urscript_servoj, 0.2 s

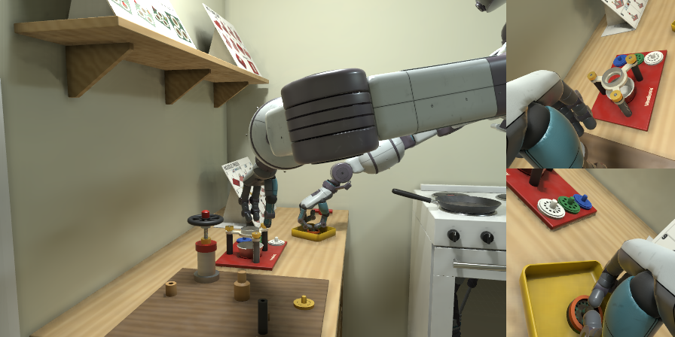R joints 81 74 -93 92 87 -25 -9, 660 -489 21, 0 0 -100, 90 43 0, 0, tips 24 43 133, 27 70 136, 9 56 79. L joints 96 45 -91 112 57 -54 38, 677 48 189, 0 0 -100, -80 60 0, 49, tips 21 -23 153, 30 -93 155, 6 -93 154. Torso joints 520. Base. Camera 281 1089 457, 37 -92 -12, -93 -37 -1
servoj([1.4107, 1.2920, -1.6233, 1.6112, 1.5186, -0.4428, -0.1645]) # right
rq_move(255) # right
set_thumb([0.024, 0.043, 0.133]) # right
set_index([0.027, 0.070, 0.136]) # right
set_middle([0.009, 0.056, 0.079]) # right
servoj([1.6680, 0.7925, -1.5824, 1.9567, 0.9995, -0.9378, 0.6699]) # left
rq_move(150) # left
set_thumb([0.021, -0.023, 0.153]) # left
set_index([0.030, -0.093, 0.155]) # left
set_middle([0.006, -0.093, 0.154]) # left
set_torso([0.520])
set_base([0.000, 0.000, 0.0000])

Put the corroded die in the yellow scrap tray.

rq_move(247) # right
set_thumb([0.024, 0.040, 0.133]) # right
set_index([0.026, 0.075, 0.136]) # right
set_middle([0.009, 0.055, 0.084]) # right
rq_move(149) # left
set_thumb([0.022, -0.023, 0.153]) # left
set_index([0.030, -0.092, 0.154]) # left
set_middle([0.006, -0.092, 0.154]) # left
